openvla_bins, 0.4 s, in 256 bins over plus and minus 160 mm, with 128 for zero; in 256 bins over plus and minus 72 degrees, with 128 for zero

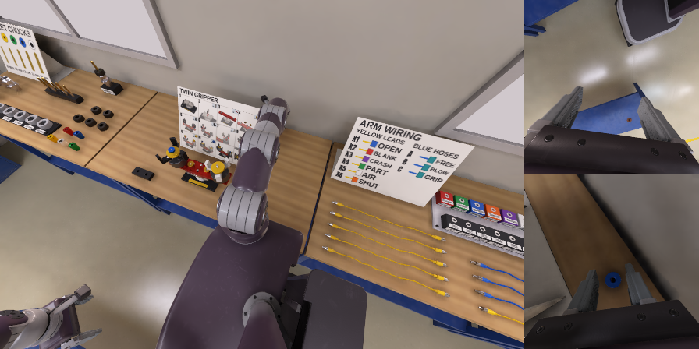R -7 -287 1055, -43 3 90, 69 -64 35, 44. L -497 409 550, 0 49 87, 60 70 -39, 89. Base. Head -69 61. Camera 826, 0 -49 -87

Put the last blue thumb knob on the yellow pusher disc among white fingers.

128 136 142 128 128 128 118 128 128 128 128 128 128 242 128 128 128 128 128
